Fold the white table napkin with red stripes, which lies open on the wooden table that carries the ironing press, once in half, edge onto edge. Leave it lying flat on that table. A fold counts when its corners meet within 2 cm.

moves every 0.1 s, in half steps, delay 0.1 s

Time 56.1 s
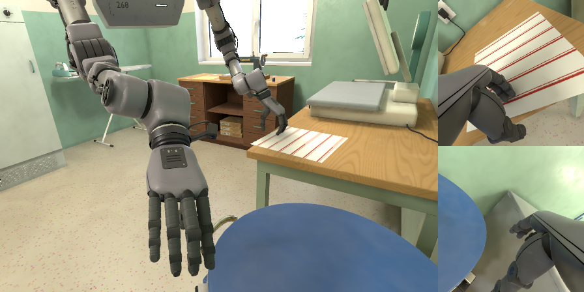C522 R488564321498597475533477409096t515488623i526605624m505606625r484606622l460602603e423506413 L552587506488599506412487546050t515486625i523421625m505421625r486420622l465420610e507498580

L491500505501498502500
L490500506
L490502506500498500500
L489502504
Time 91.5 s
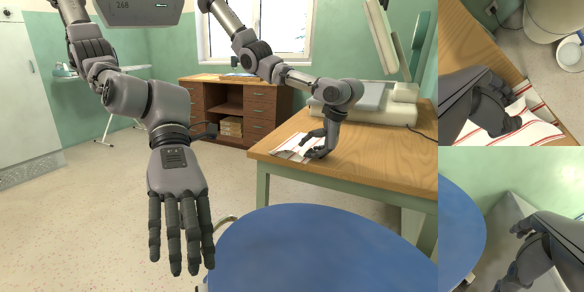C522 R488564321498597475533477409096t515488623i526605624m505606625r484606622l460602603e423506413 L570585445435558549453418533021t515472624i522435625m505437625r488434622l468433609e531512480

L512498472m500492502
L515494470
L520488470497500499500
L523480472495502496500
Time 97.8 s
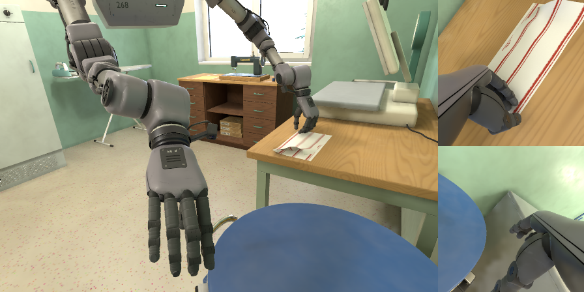C522 R487564321498597475533477409096t515488623i526605624m505606625r484606622l460602603e423506413 L582587506481594528449466579012t515467624i522439626m505439625r488439622l469438609e542486567

hold
hold
hold
L498484492496504498500
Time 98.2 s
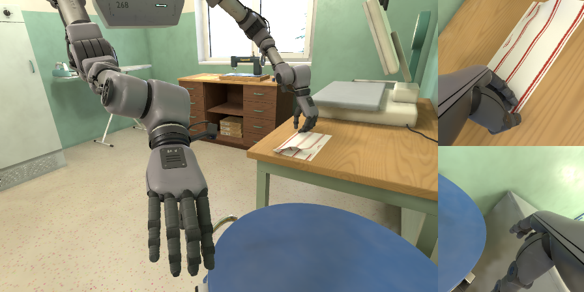C522 R487564321498597475533477409096t515488623i526605624m505606625r484606622l460602603e423506413 L582587507481594528449466579012t515467624i522439626m505439625r488439622l469438609e542485567

L493470483493506495500
L482464462490508494500
L472466440490510494500
L465474423490510494500
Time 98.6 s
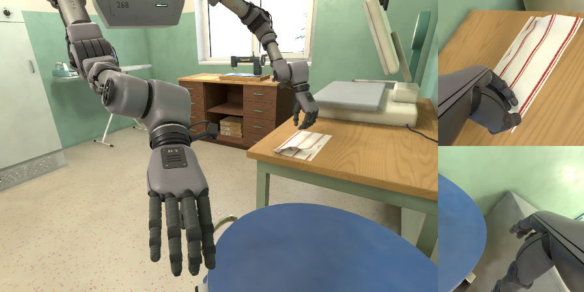C522 R488564321498597475533477409096t515488623i526605624m505606625r484606622l460602603e423506413 L579581500486596524452473583012t515467624i522439626m505439625r488439622l469438609e545479568

L465482421490510494500
L464490419491510496500
L465494421491508496500
L465500421491508496500
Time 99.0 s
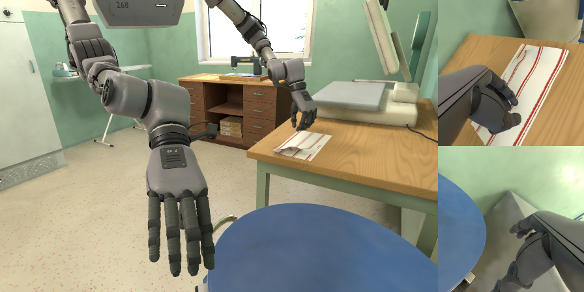C522 R488564321498597475533477409096t515488623i526605624m505606625r484606622l460602603e423506413 L573578485490598519457479588012t515467624i522439626m505439625r488439622l469438609e539490567

L469504428491508496500
L477506444493508495500
L484504465495504496500
L494504485
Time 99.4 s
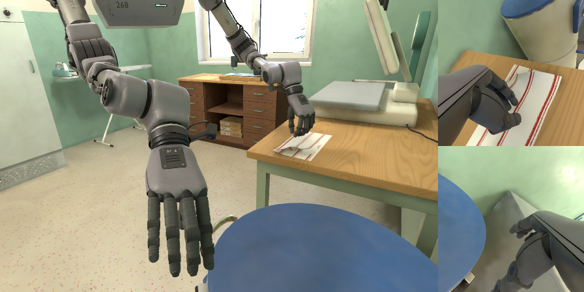C522 R487564321498597475533477409096t515488623i526605624m505606625r484606622l460602603e423506413 L567579472494599514461485591012t515467624i522439626m505439625r488439622l469438609e528507559

hold
L500500500
hold
Lt500502500i500499500m500498500r500498500l500498500
L500500493497502499500t500505500i500495500m500495500r500495500l499495500
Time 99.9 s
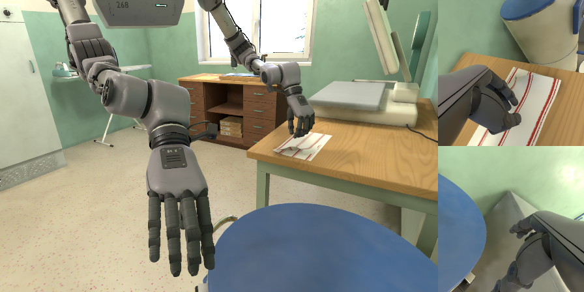C522 R487564321498597475533477409096t515488623i526605624m505606625r484606622l460602603e423506413 L567579471495599513461486591013t515467624i522439626m505439625r488439622l469438609e525510558

L501500486t500508500i501492500m500492500r499492500l498492500
L500502479498500497500t500510500i501490500m500490500r499490500l498491500
L498502473496500493500t500511500i501489500m500489500r499489500l498490500
L498504469495500491500t500512500i501489500m500489500r499489500l498490500
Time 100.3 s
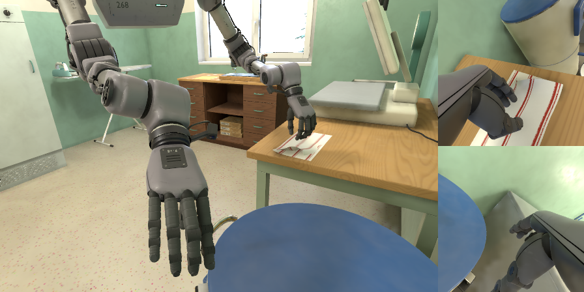C522 R488564321498597475533477409096t515488623i526605624m505606625r484606622l460602603e423506413 L567580468496599512461488591031t515476624i523430626m505430625r487430622l467429609e524512556

L498504469495500491500t500512500i501489500m500489500r499489500l498490500
L498506469495502491500t500512500i501489500m500489500r499489500l498489500
L499506470495502491500t500508500
L499510475494502490500
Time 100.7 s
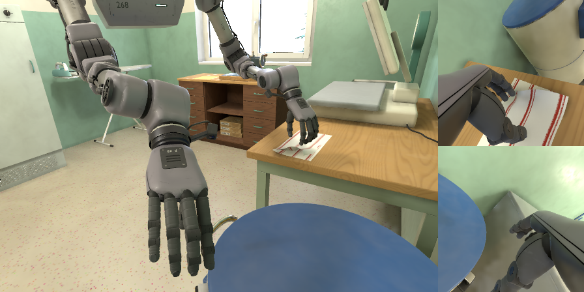C522 R487564321498597475533477409096t515488623i526605624m505606625r484606622l460602603e423506413 L567581461502600508461494592059t515490624i524416626m505416625r486416622l464415610e518518550

L497510479493500488500
L496510486494500490500
L498510492495500491500
L500508496496502493500
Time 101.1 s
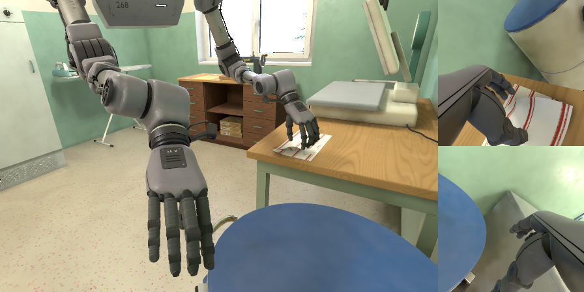C522 R487564321498597475533477409096t515488623i526605624m505606625r484606622l460602603e423506413 L567583457509599503461500592064t515493624i524414626m505414625r486413622l464413609e512522546

L500506500497502495500
hold
hold
hold
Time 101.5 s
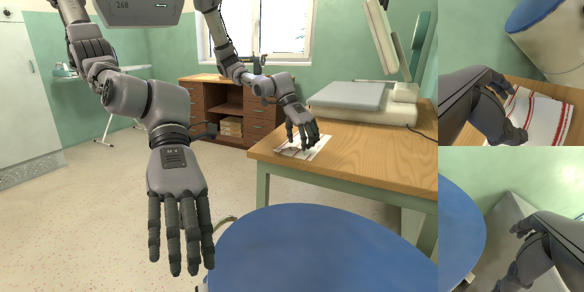C522 R487564321498597475533477409096t515488623i526605624m505606625r484606622l460602603e423506413 L567584457512599502462503593064t515493624i524414626m505414625r486413622l464413609e510523546

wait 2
L500502500
L500502500500498500500
L499504498
L499504498
L500506500
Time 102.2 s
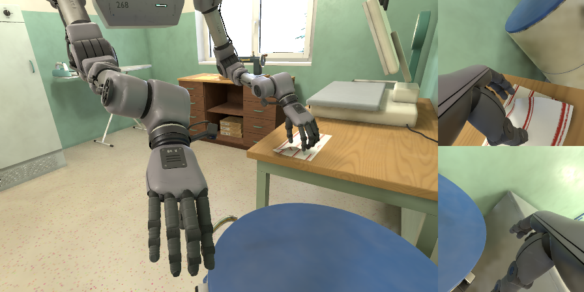C522 R487564321498597475533477409096t515488623i526605624m505606625r484606622l460602603e423506413 L567584457512599502461503592064t515493624i524414626m505414625r486413622l464413609e510523546

L500504500
L500504500
L499504498
L500506500
